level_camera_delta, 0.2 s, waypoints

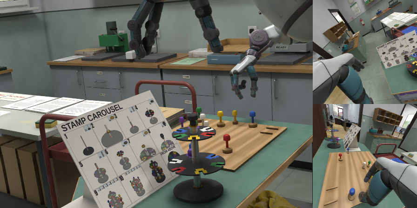R 337 448 1778, 9 94 -33, -96 0 -27, 20, tips 21 30 153, 22 87 155, 9 54 92. L 32 101 817, 0 100 0, 93 0 -37, 119, tips 21 14 152, 30 -130 154, 6 -130 154. Base. Camera 590, -2 25 97, 100 10 0

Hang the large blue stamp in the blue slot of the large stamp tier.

R504523484500500500501t500500500i500500500m500500500 B500500500
